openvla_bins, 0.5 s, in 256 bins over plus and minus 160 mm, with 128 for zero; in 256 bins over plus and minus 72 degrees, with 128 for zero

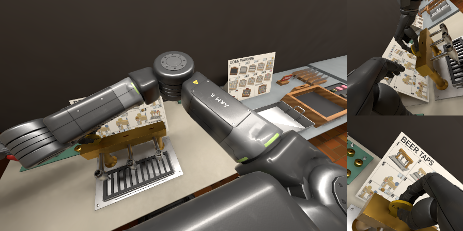R -307 84 429, -4 58 82, -33 -78 53, 0, tips 15 38 124, 24 53 126, 6 53 125, -10 43 56, -22 42 51. L -492 141 337, 25 44 86, -72 68 -13, 96, tips 15 12 123, 21 -106 124, 4 -106 125, -13 -107 122, -28 -104 102. Base. Head -20 49. Camera 627, 1 -64 -77

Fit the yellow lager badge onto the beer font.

129 132 132 128 128 128 1 128 128 128 128 128 128 128 128 128 128 128 128 128 128 128 128 128 128 128 128 128 255 128 128 128 128 128 128 128 128 128 128 128 128 128 128 128 128 128 128 128 128
